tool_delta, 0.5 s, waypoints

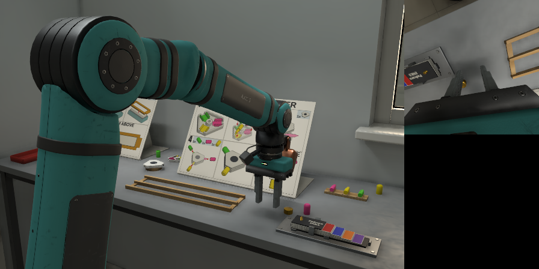R 170 411 933, 0 100 0, -79 0 61, 40. Camera 455, 0 24 97, 100 0 0

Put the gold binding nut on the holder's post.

R469476499500500408500
